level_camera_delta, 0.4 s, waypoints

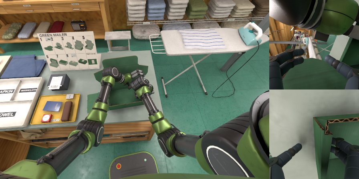R 63 827 463, -14 98 15, -97 -10 -21, 61, tips 0 -40 139, 12 39 141, -12 39 140. L 53 693 528, 93 23 28, -22 97 -6, 49, tips 0 34 133, 12 -32 134, -12 -32 134. Base. Camera 849, 0 85 53, 100 0 0

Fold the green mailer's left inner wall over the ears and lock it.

R500460500500500500504t500498502i500502502m500502502 L380480470500500500496t500497497i500502496m500502496 B500500501
